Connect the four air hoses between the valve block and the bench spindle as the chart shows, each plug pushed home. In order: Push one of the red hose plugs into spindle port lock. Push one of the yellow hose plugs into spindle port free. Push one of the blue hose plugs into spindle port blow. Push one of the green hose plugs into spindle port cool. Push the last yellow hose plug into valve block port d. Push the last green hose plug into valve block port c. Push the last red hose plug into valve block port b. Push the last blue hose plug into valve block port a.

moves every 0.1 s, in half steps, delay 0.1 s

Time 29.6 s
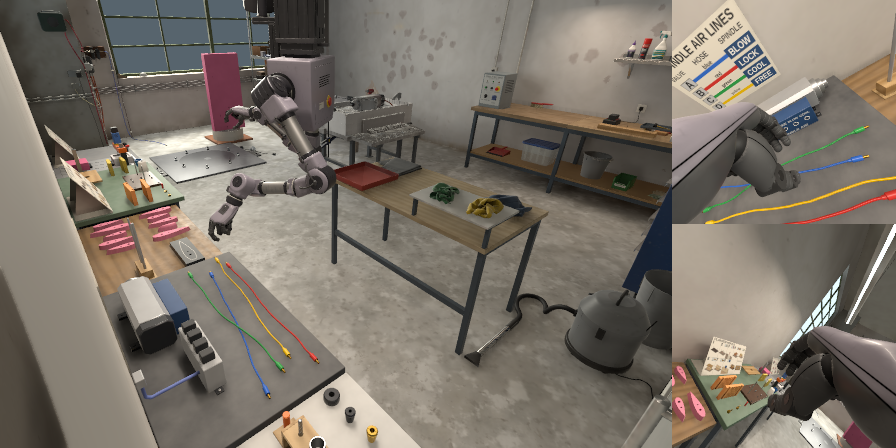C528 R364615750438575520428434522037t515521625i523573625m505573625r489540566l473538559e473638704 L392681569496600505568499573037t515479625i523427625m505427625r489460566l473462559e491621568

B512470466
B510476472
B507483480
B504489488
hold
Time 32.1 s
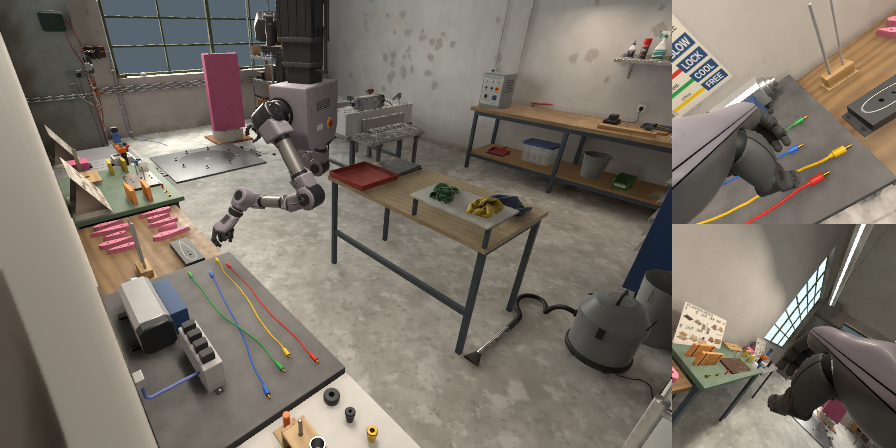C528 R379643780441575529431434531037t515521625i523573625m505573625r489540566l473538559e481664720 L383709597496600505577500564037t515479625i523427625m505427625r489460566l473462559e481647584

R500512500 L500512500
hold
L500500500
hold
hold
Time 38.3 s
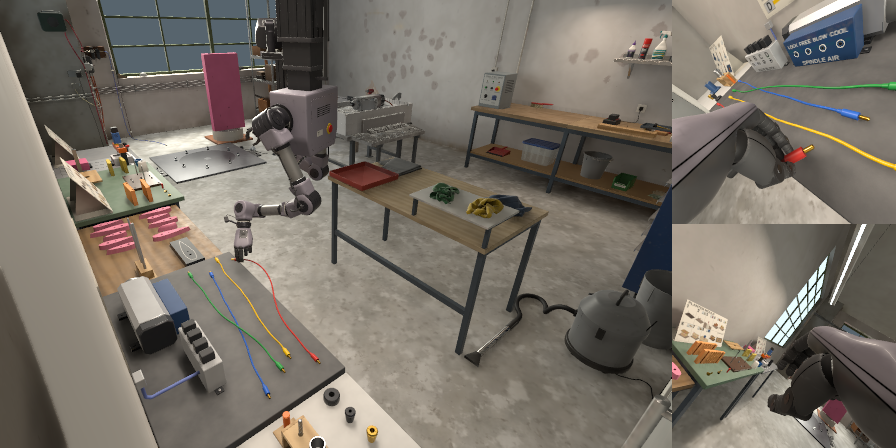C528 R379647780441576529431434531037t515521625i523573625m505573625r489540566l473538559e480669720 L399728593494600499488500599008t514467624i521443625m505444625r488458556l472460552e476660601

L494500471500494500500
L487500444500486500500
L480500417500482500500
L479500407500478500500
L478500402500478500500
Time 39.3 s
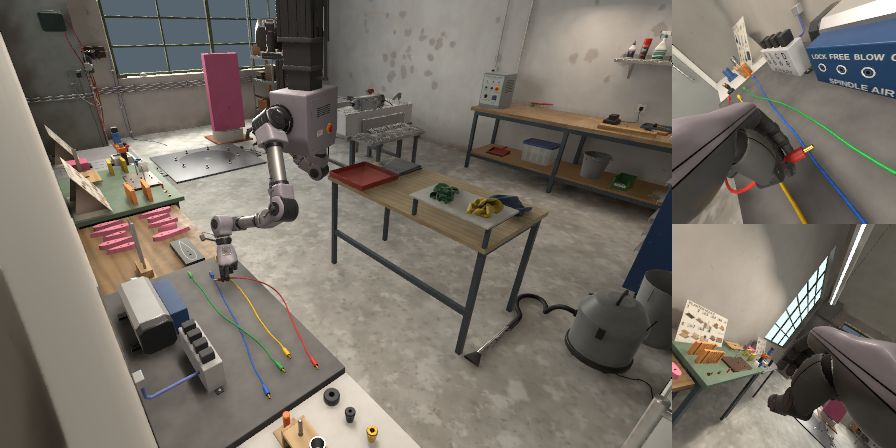C528 R379647780441576528431434531037t515521625i523573625m505573625r489540566l473538559e480669720 L390728556494600497459500591008t514467624i521443625m505445625r488458556l472460552e455649560

L477498400500478500500
L478498402500478500500
L481500407500478500500
L481500413500482500500
L489502428500488500500
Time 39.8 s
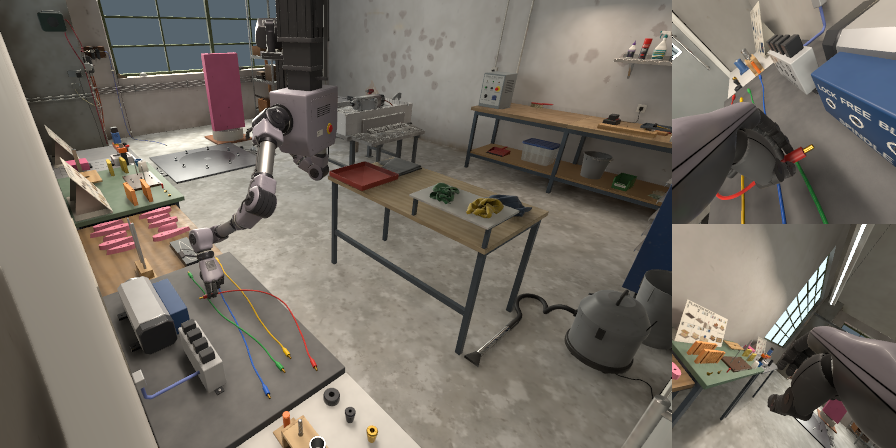C528 R379647780441576529431434531037t515521625i523573625m505573625r489540566l473538559e480669720 L384728530495600496440500580008t514467624i521443625m505445625r488458556l472460552e439635544

L497502445
L500502471
L500500492
hold
hold
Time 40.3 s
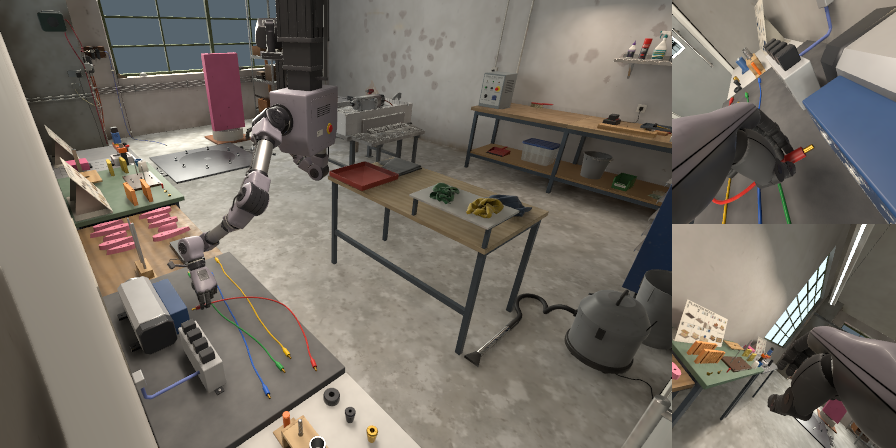C528 R379647780441576529431434531037t515521625i523573625m505573625r489540566l473538559e480669720 L382729518495600496436500577008t514467624i521443625m505445625r488458556l472460552e434631542

L496500493500492500500
L489502487501488498500
L484502485502492499500
L485500487
L487500488500498500500
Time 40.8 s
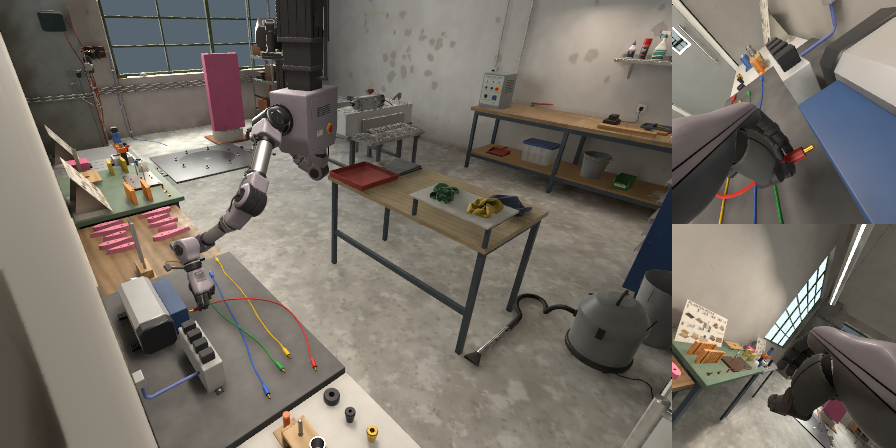C528 R379647780441575529431434531037t515521625i523573625m505573625r489540566l473538559e480669720 L380729516496600497432500573008t514467624i521443625m505445625r488458556l472460552e431633544

L488500490
L493500496
hold
L501500498
hold
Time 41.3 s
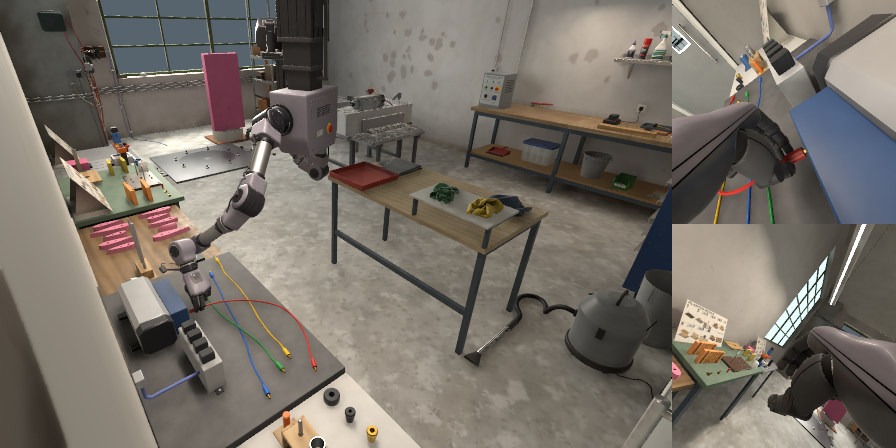C528 R379647780441576529431434531037t515521625i523573625m505573625r489540566l473538559e480669720 L378729514496600497431500573008t514467624i521443625m505444625r488458556l472460552e429634545

hold
hold
hold
L499500498
hold
hold
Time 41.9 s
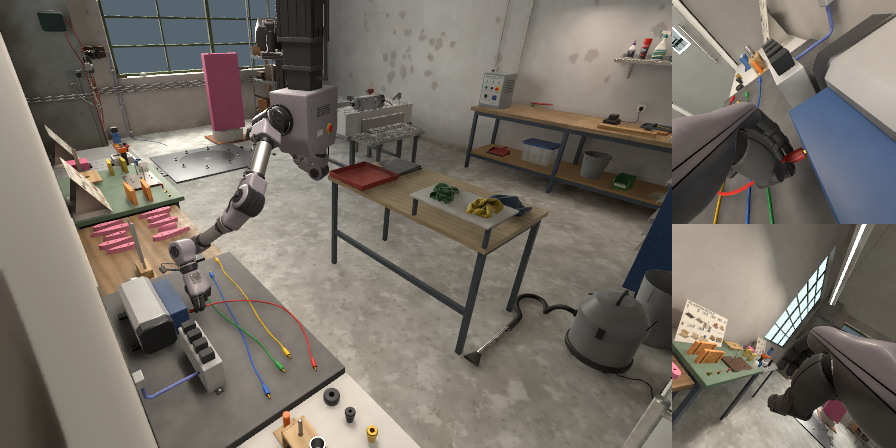C528 R379647780441576529431434531037t515521625i523573625m505573625r489540566l473538559e480669720 L378729513496600497431500573008t513467624i521443625m505444625r488458556l472460552e429634545

L493496494t504477492i499512496m500510496r500499500l500499499
L488496490t505472489i499514495m500512494
L484496489498502501500t505472488i499515494
L482494489t506471488i499516494m500514493
L478492490499502504500
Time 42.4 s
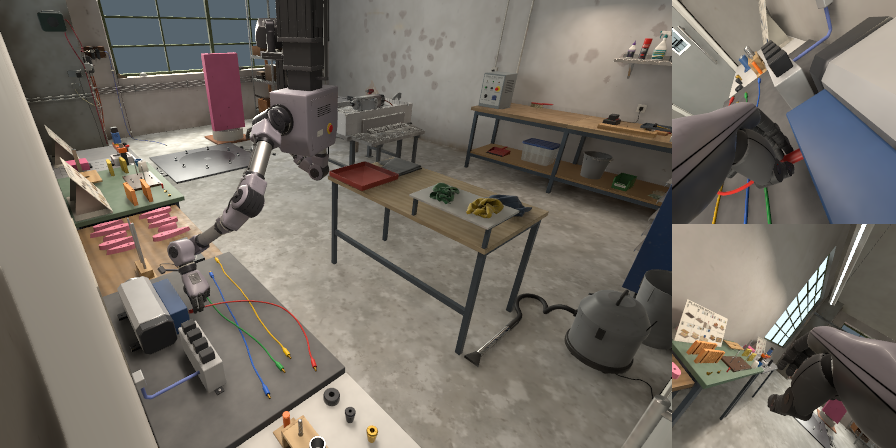C528 R379647780441576529431434531037t515521625i523573625m505573625r489540566l473538559e480669720 L377729512496600496432500573007t512466624i521443626m505444625r488457556l472459551e428635545

L478492490
L474492488
L472492490
L472492490
L472490490498502506500
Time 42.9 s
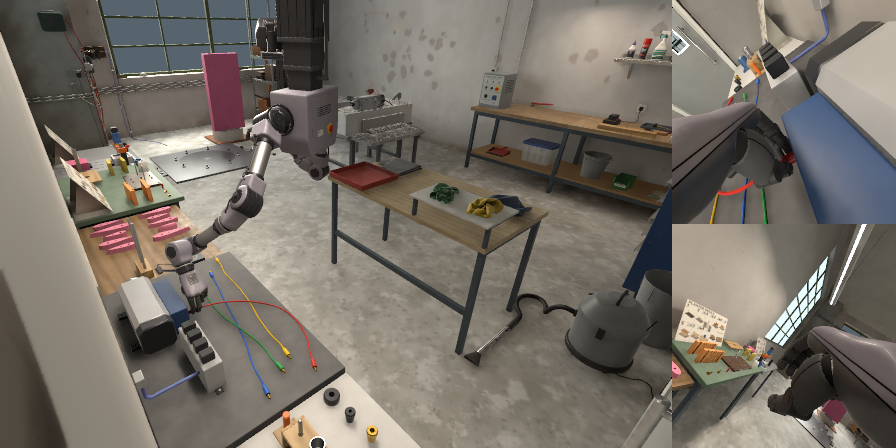C528 R379647780441576529431435531037t515521625i523573625m505573625r489540566l473538559e480669720 L375729512496600497431500573007t511465624i521443626m505444625r488457556l472459551e427635546

hold
L477492493
hold
hold
L487494494
L497498495499500502500
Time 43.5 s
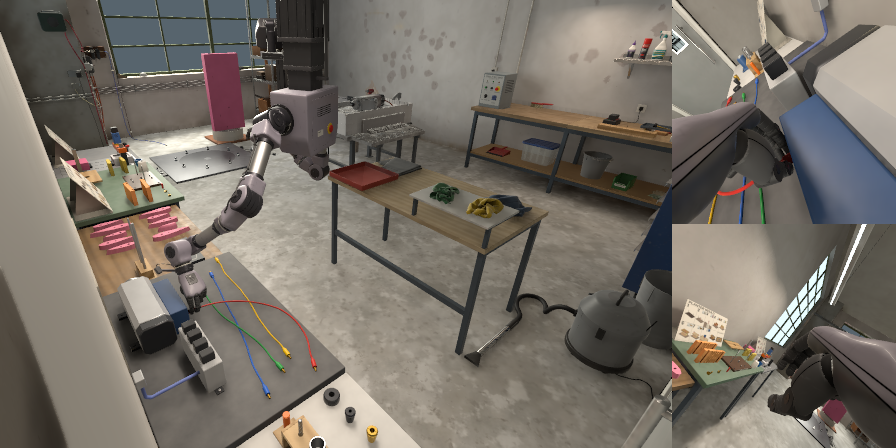C528 R379647780441576529431435531037t515521625i523573625m505573625r489540566l473538559e480669720 L375729511495600497431499573007t511465624i521442626m505444625r488457556l472459551e426635546

L504502501500498500500
L507504506
L507504506
L507504504501500498500
hold
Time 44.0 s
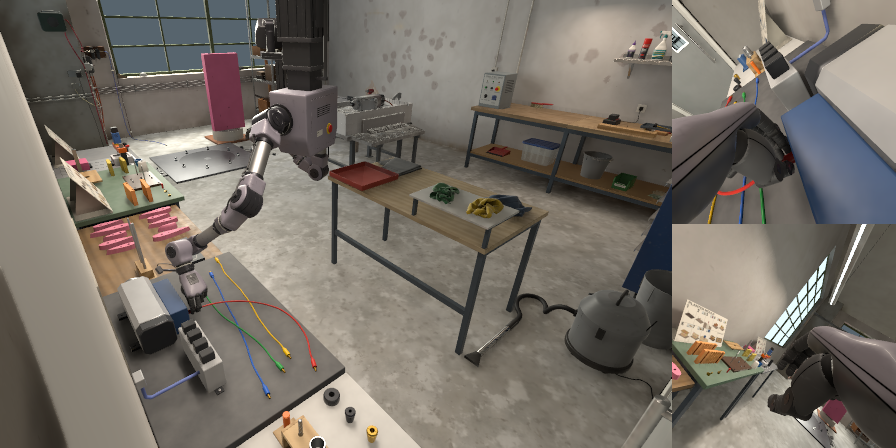C528 R379647780441575529431434531037t515521625i523573625m505573625r489540566l473538559e480669720 L375729512495600496431499572007t513466624i521443626m505444625r488457556l472459551e428635546

hold
L502502501500500500500t505474490i499515494m500512494r500501501l500501501
L499498498t504489496i500503498m500500498r500502504l500502504
L499496498t503507500i501489499m500487500r500501505l501502506
L502492501t503513500i501487499m500483500r500502507l500500506
L511476512498504499500t502515500i501484499m500484500r500502507l500501505
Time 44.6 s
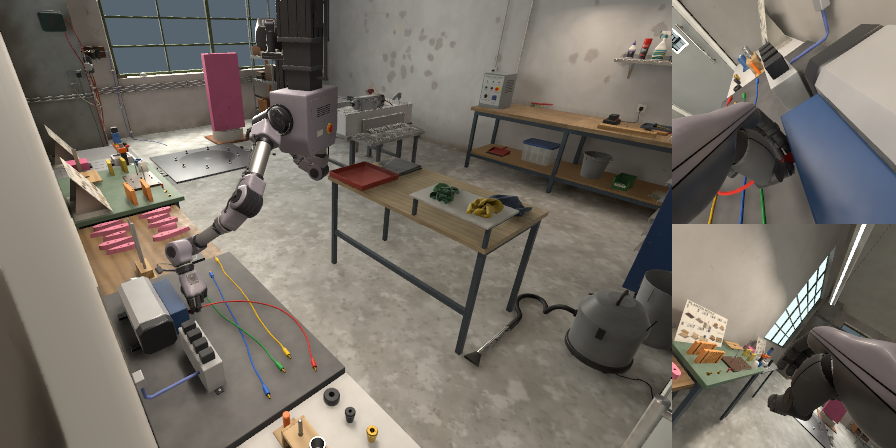C528 R379647780441576529431434531037t515521625i523573625m505573625r489540566l473538559e480669720 L375729512495600497431499573010t513466624i522440626m505441625r488458559l473461554e427635546

L519466528498512499500t500510500i501491500m500492500r500501505
L521470558500532500500t500504500i500497500m500498500
L518482582502550501500
L512490595501556498500t500499500
L504496601501558498500
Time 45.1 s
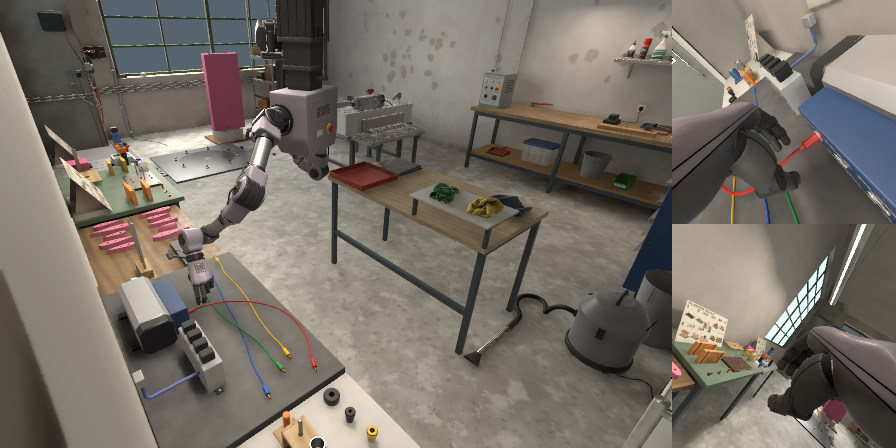C528 R379647780441575529431434531037t515521625i523573625m505573625r489540566l473538559e480669720 L379722523494600496449500586038t515480624i523427625m505427625r489460566l473462559e434624538

L496500603502556501500
L489504603502552501500
L483506603500548500500
L481508603499548502500
L481508603499548502500
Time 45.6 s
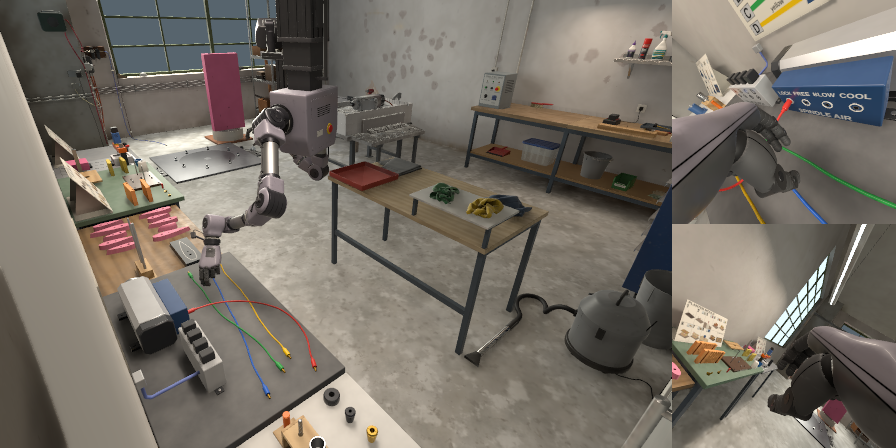C528 R379647780441576529431434531037t515521625i523573625m505573625r489540566l473538559e480669720 L378722550495600499496500600037t515479624i523427625m505427625r489460566l473462559e450639549

L482508601500548500500
L481508603502548501500
L482508601501546502500
L482512601501548502500
L482516599502550501500
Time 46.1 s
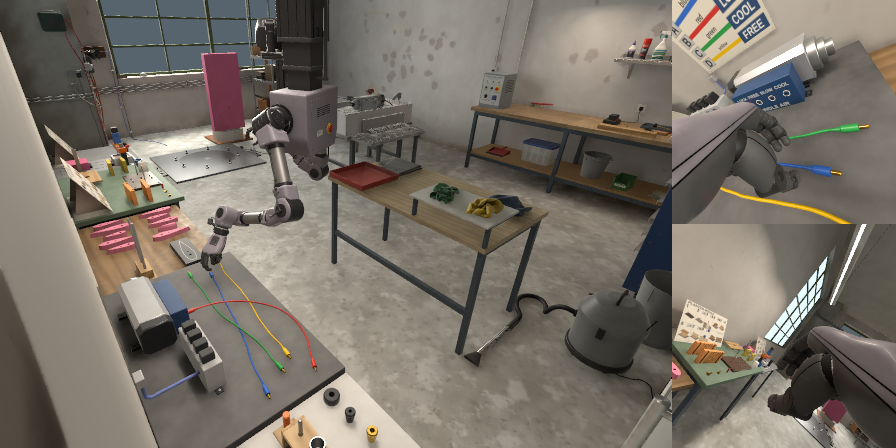C528 R379647780441575529431434531037t515521625i523573625m505573625r489540566l473538559e480669720 L374723577494600502539501592037t515479624i523427625m505427625r489460566l473462559e462656573

L480520598500552500500
L480522592502550501500
L482522576502542501500
L487518554502532501500
L494510529502518501500
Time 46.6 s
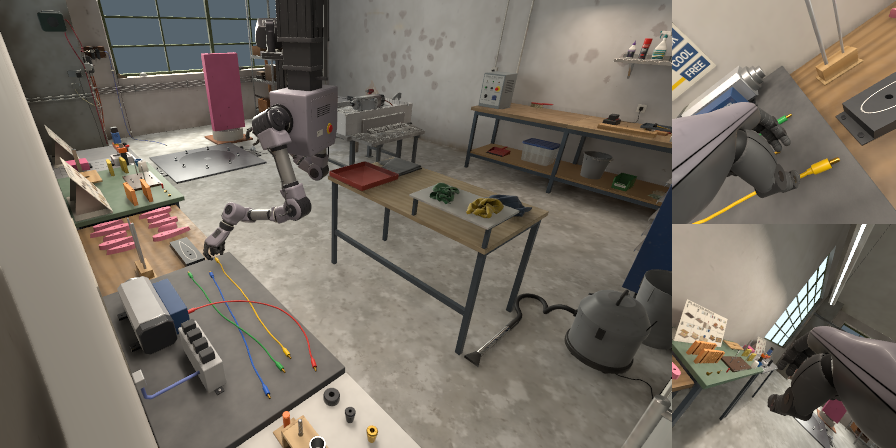C528 R379647780441575529431434531037t515521625i523573625m505573625r489540566l473538559e480669720 L369728602496600504575500566037t515479624i523427625m505427625r489460566l473462559e466662593

L497504510
hold
L500500500
L502502501i500501500m500501500
L503512503t500496500i500504500m500505500
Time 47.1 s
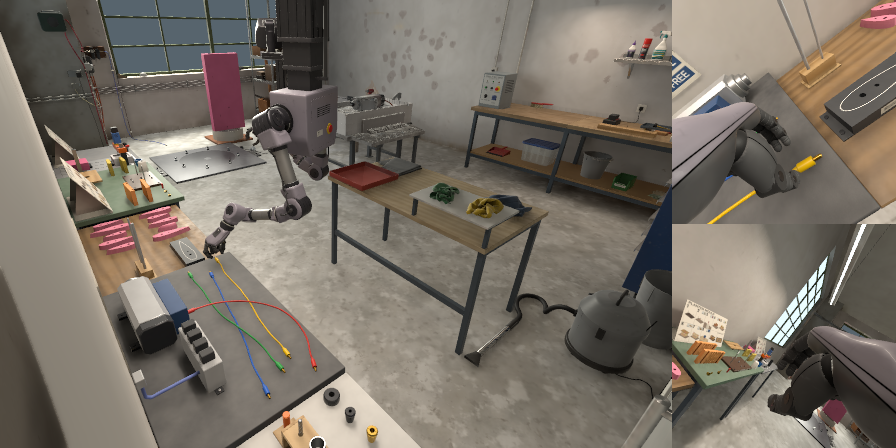C528 R379647780441576529431434531037t515521625i523573625m505573625r489540566l473538559e480669720 L368730606496600505580500560037t515479624i523427625m505427625r489460566l473462559e466663595

L503522505501502498500
L503530505i500504500m500505500
L501534502t500497500i500504500m500505500
L502532501t500497500i500504500m500505500
L500526500i500504500m500505500
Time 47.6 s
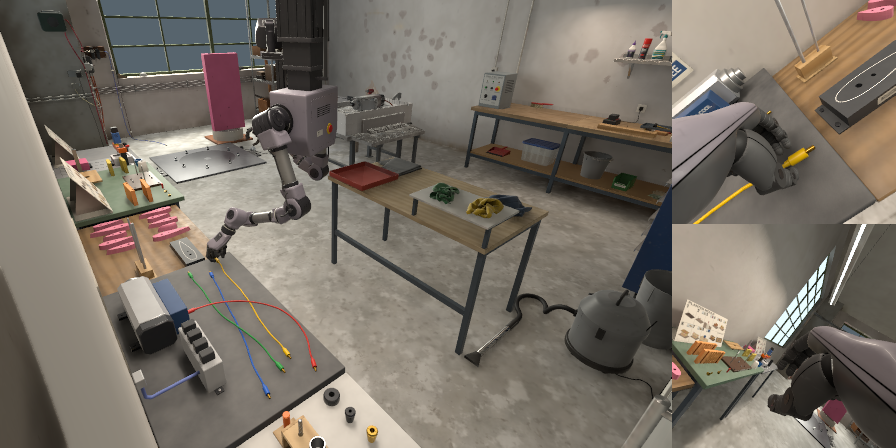C528 R379647780441576529431434531037t515521625i523573625m505573625r489540566l473538559e480669720 L369737607497600505581499559026t515475624i522433625m505434625r489460566l473462559e465663596

L500516500t500497500i500504500m500505500
L500510500t500497500i500504500m500505500
Lt500497500i500504500m500505500
L500504500t500496500i500504500m500504500
Li500504500m500504500
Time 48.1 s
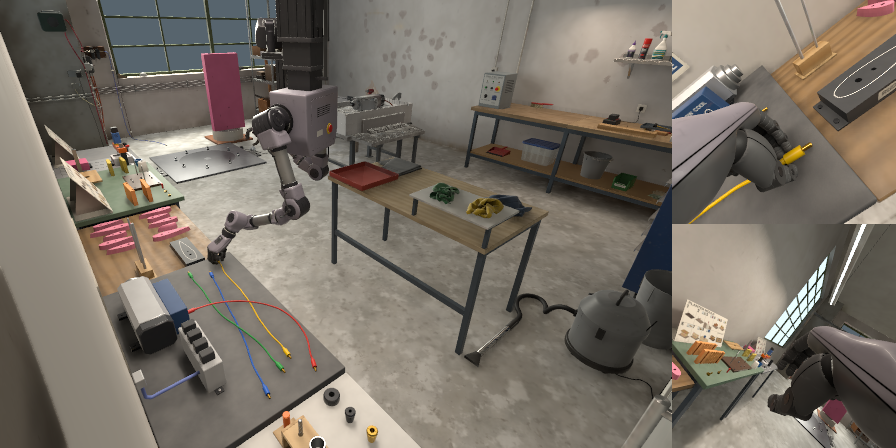C528 R379647780441575529431434531037t515521625i523573625m505573625r489540566l473538559e480669720 L369740607497600505581499559015t515470624i522439625m505441625r489460566l473462559e464664597

Lt500496500i500504500m500504500
Lt500501500i500505500
Lt500496499i500501499m500500499
Lt501489497i500504498m500503498r500500498l500500498
Lt502481494i500506497m500505497r500500497
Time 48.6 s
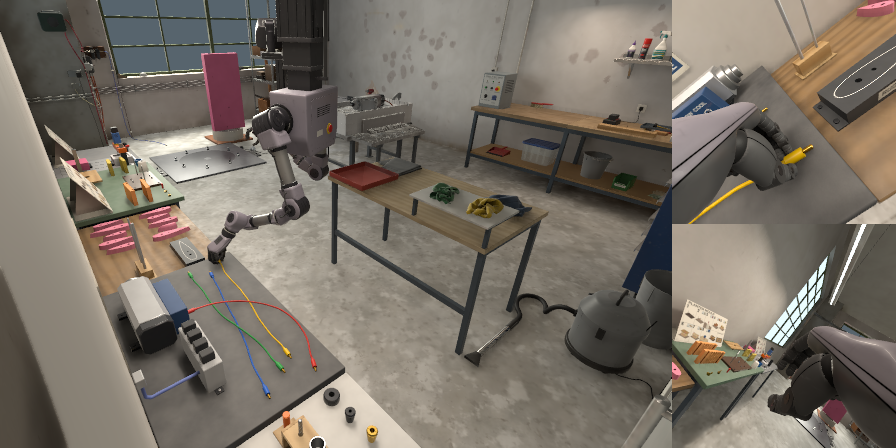C528 R379647780441576529431434531037t515521625i523573625m505573625r489540566l473538559e480669720 L369740607497600505581500559011t515469624i521442625m505444624r489460566l473462559e464664597

Li499507497m500507497l500500497
L501500496500498500500t502483494i499508497r500500497
L502482492500490500500m500507497r500500497l500500498
L505464481499480502500l500500498
L512462451499470502500r500500497l500500498
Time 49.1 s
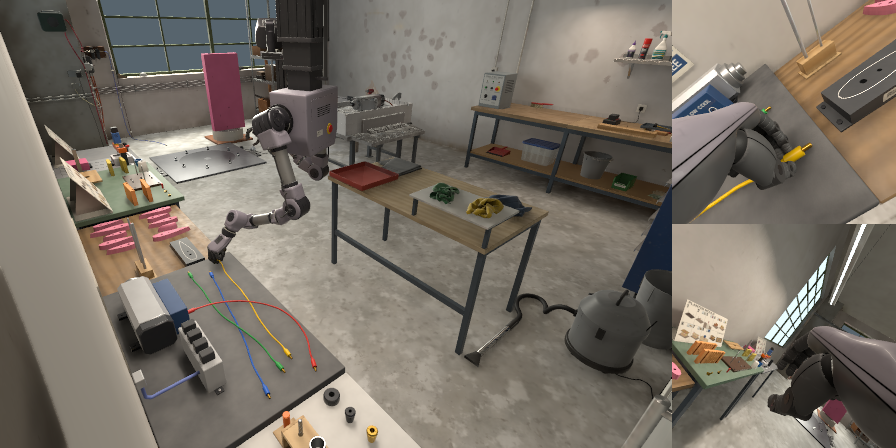C528 R379647780441576529431434531037t515521625i523573625m505573625r489540566l473538559e480669720 L369737606497600505577499563008t515466624i521442625m505444624r489460561l473462555e465664597

L521472421500462500500
L523478407500458500500r500499497l500499498
L524482403498458499500
L523484405499458498500
L521484406499454498500r500499498l500499498
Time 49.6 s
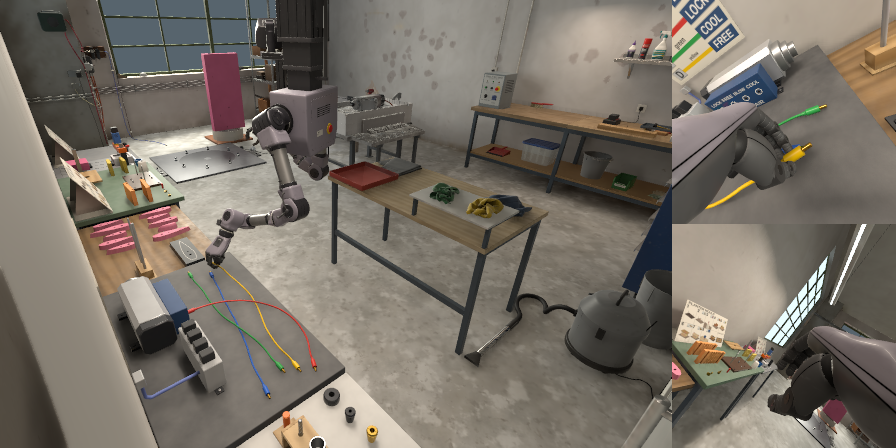C528 R379647780441576529431434531037t515521625i523573625m505573625r489540566l473538559e480669720 L374731584494600504550500587008t515466624i521442625m505444624r488459557l473461553e465659582

L515488413498454499500
L510492422498454499500
L506496429498452499500
L502498434500452500500
L499500437501452498500
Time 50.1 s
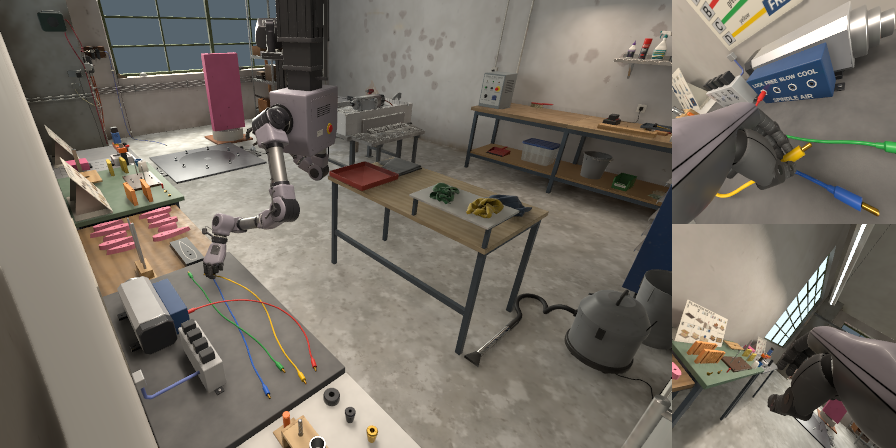C528 R379647780441576529431434531037t515521625i523573625m505573625r489540566l473538559e480669720 L377728562493600501509500600008t515466624i521442625m505444624r488458556l472461551e457652565

L498500441499452498500
L495500445498454499500
L498500443500454500500
L498500443501454498500
L496500441499454498500
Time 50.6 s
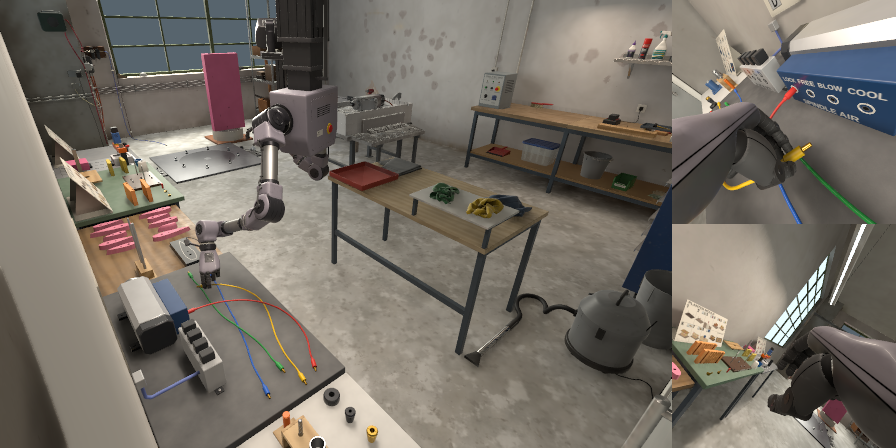C528 R379647780441576529431434531037t515521625i523573625m505573625r489540566l473538559e480669720 L377728546494600498465499594008t515466624i521442625m505444624r488458556l472461551e445646555

L495502438500454500500
L495502436500458500500
L496502441501474498500
L495502451501488498500
L496500470
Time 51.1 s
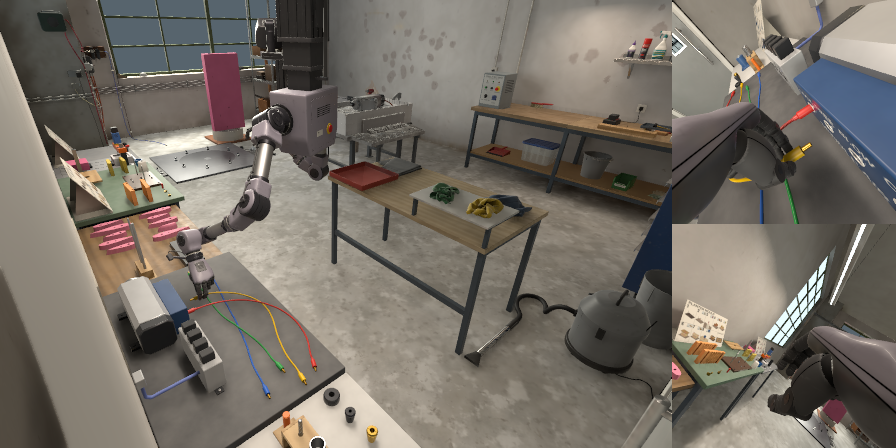C528 R379647780441575529431434531037t515521625i523573625m505573625r489540566l473538559e480669720 L375729530495600497436500577008t515466624i521442625m505444624r488458556l472461551e433641550

L499500489
hold
hold
hold
hold
L491500493501502498500
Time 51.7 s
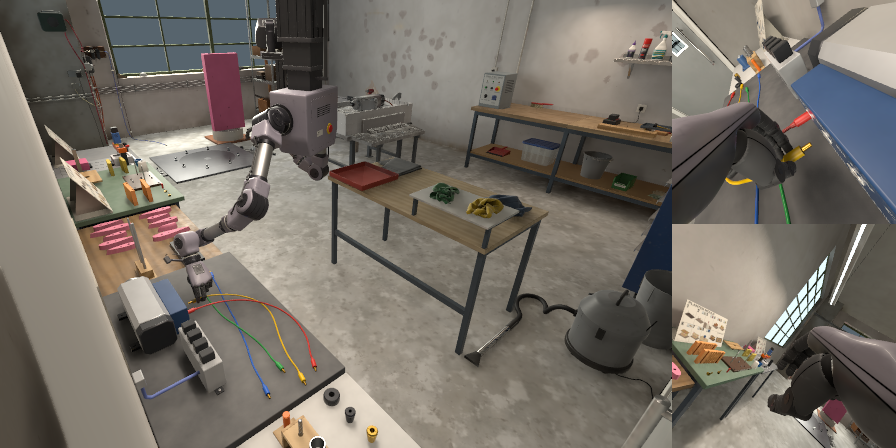C528 R379647780441576529431434531037t515521625i523573625m505573625r489540566l473538559e480669720 L375729527496600496435500576008t515466624i521442625m505444624r488458556l472461551e431640549

L483500487501504498500
L478500483
L484500485
L485500487
L488500490
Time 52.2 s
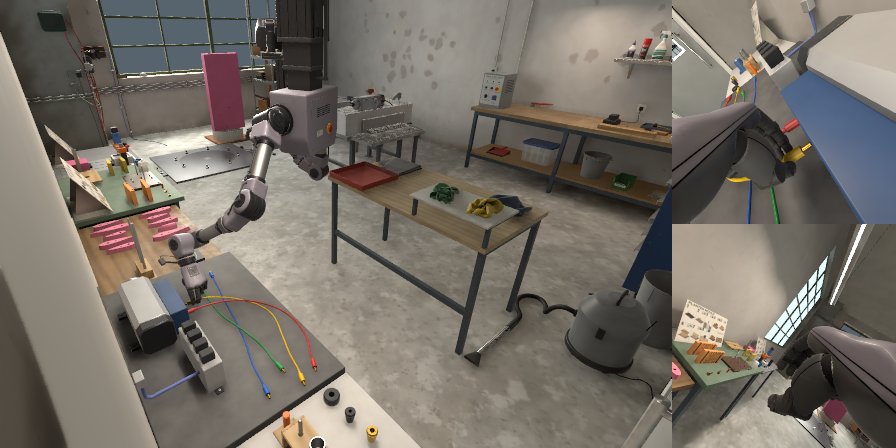C528 R379647780441576529431434531037t515521625i523573625m505573625r489540566l473538559e480669720 L371729524497600497437500577008t515466624i521442625m505444624r488458556l472461551e428641550

L491500495
hold
hold
hold
L493496494t503476491i499513496m500511495r500499500l500499500
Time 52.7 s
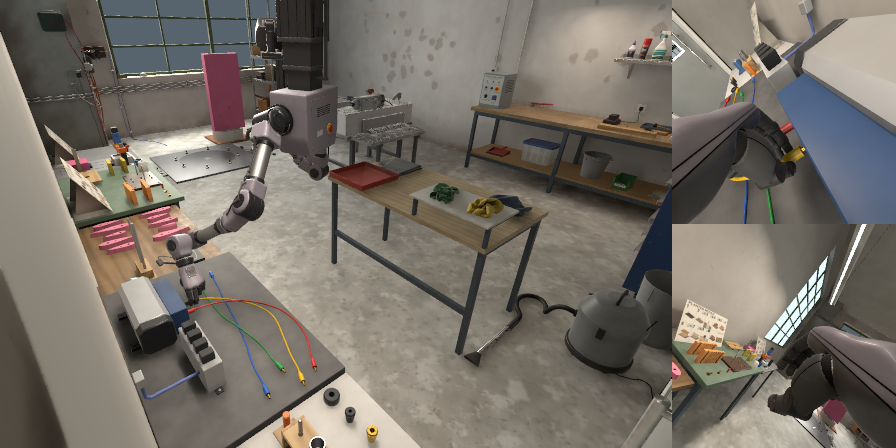C528 R379647780441576529431434531037t515521625i523573625m505573625r489540566l473538559e480669720 L370729523497600497437500577008t515466624i521442625m505444624r488458556l472461551e427642551

L488496490t503475490i499514495m500512494
L484496489499502502500t503474489
L482494491t504473489i499514494m500513493
L480492490
L477492491
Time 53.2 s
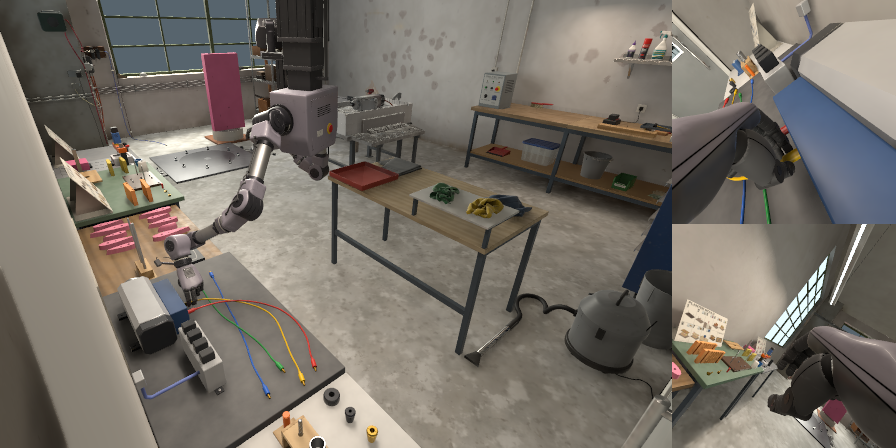C528 R379647780441576529431435531037t515521625i523573625m505573625r489540566l473538559e480669720 L368729522497600497437500578007t513466623i521442625m505444625r488457556l472460551e426642552

L474492490499502504500
L473492492
L471490492
L471490492
L475490493499502504500
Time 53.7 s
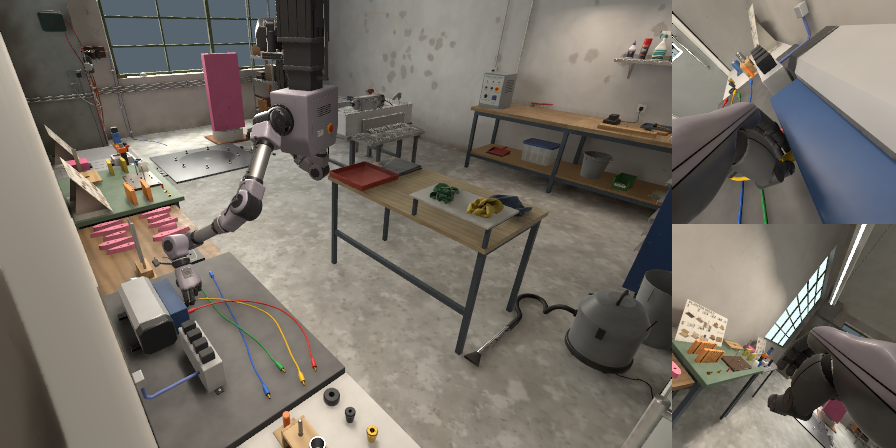C528 R379647780441576529431435531037t515521625i523573625m505573625r489540566l473538559e480669720 L366729521497600497437500578007t514465623i522441625m505444625r488457556l472460551e424642552

hold
hold
L485496496
L496500499499502502500
L503502503500500500500
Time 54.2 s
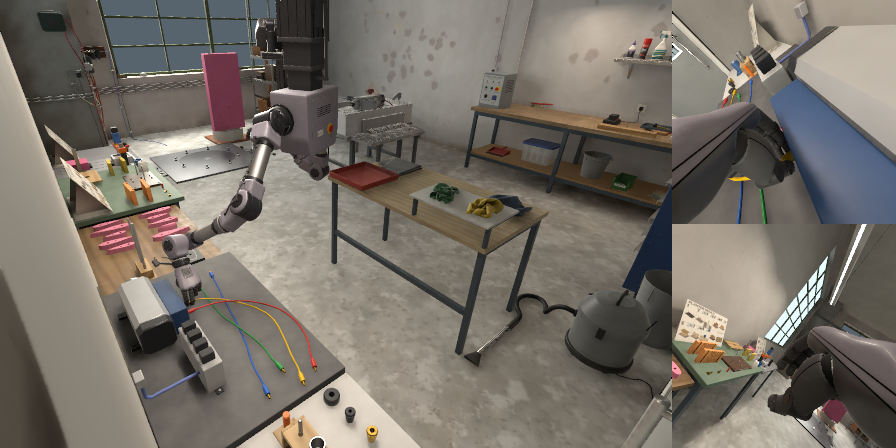C528 R379647780441576529431435531037t515521625i523573625m505573625r489540566l473538559e480669720 L367729521496600497437500578007t514465623i522441625m505444625r488457556l472460551e424642552

L507504506
L508504509501500498500
hold
hold
hold
L501502502t503477491i499514495m500511495r500500501
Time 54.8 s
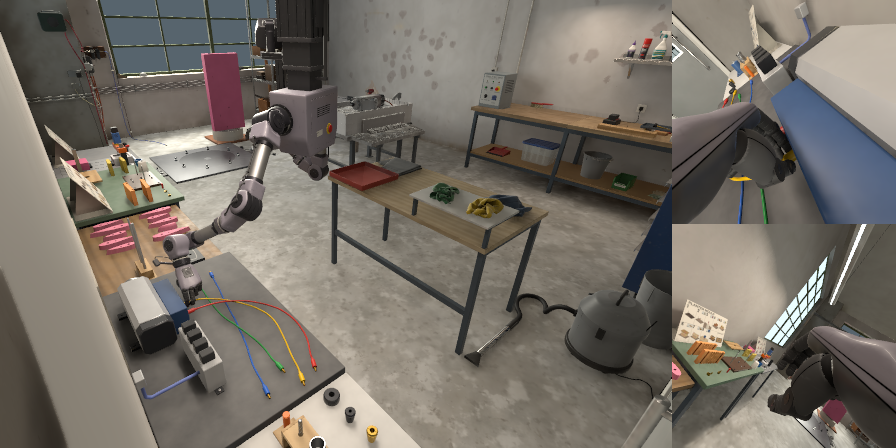C528 R379647780441575529431434531037t515521625i523573625m505573625r489540566l473538559e480669720 L367729522496600496437500578007t515465624i522441625m505444625r488457556l472460551e425642552

L498500499500500500500t501492496i500503498m500500498r500502504l500502504
L498498499t500508500i501491500m500488500r500500506l501503506
L501492502500502500500t500514501i501487500m500483501r500502508l500501505
L511476513499508502500t500516501i501486500m500484501r500502507l500501505
L521464529499518502500t500510501i501492500m500492501r500502504
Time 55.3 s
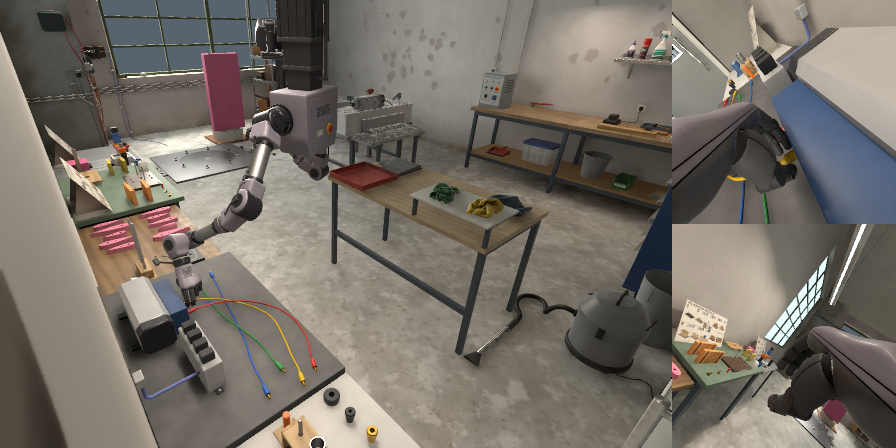C528 R379647780441575529431434531037t515521625i523573625m505573625r489540566l473538559e480669720 L367728522496600497438500579027t515474624i522431625m505431625r489459563l473462556e425642552

L525470545500536500500t500503500i500498500m500498500
L521482558500554500500l500500501
L514492568500564500500m500501500
L509498571502566501500
L503504578502568501500
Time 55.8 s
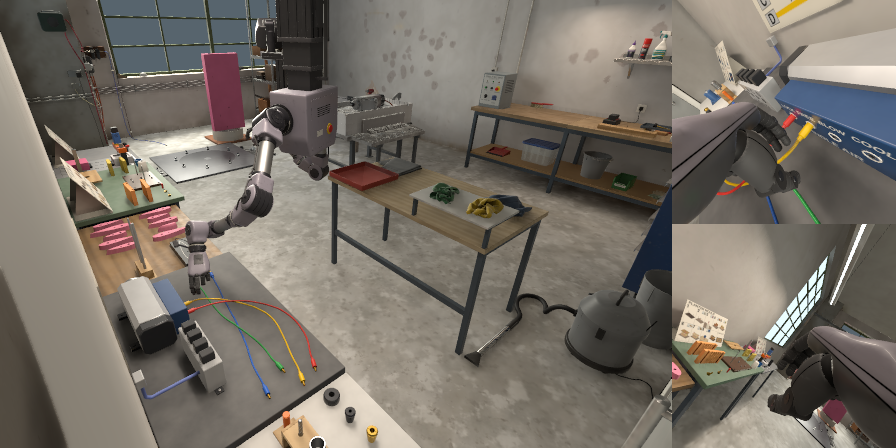C528 R379647780441576529431434531037t515521625i523573625m505573625r489540566l473538559e480669720 L372722536494600498477501597038t515479624i523427625m505427625r489460566l473462559e437634544

L500508579500566500500
L497510582500564500500
L495510584500568500500
L495512582502568501500
L496514580502566501500
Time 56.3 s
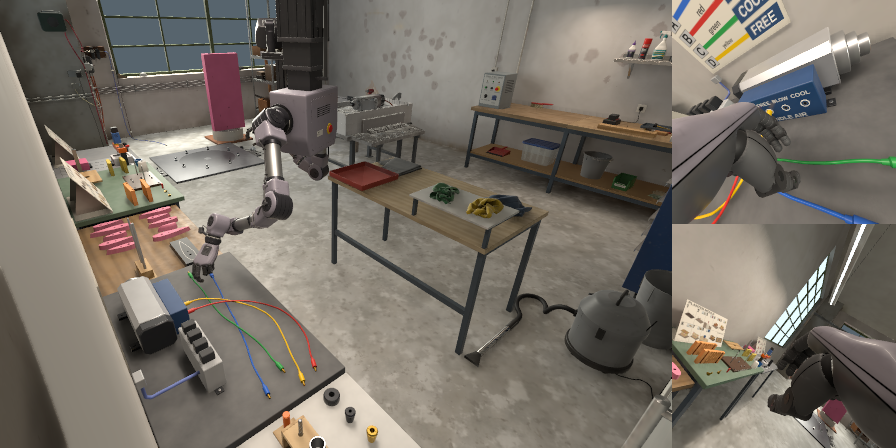C528 R379647780441576529431434531037t515521625i523573625m505573625r489540566l473538559e480669720 L372724558495600501538501592037t515479624i523427625m505427625r489460566l473462559e453642552

L495518577502566501500
L494524571502562501500
L494524557502552501500
L497520541502540501500
L498512520502522501500
